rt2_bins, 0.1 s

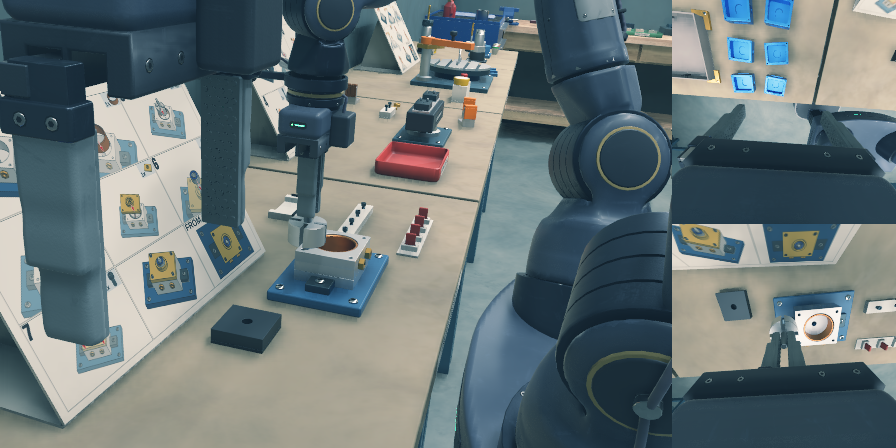R 388 -103 127, 0 0 -100, 0 -100 0, 9. L 303 385 283, 0 0 -100, 0 -100 0, 110. Base. Camera 167 625 402, 23 -90 -36, -96 -27 7

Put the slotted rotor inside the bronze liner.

0 124 115 130 128 128 127 255 128 128 128 128 128 128 0 128 128 128
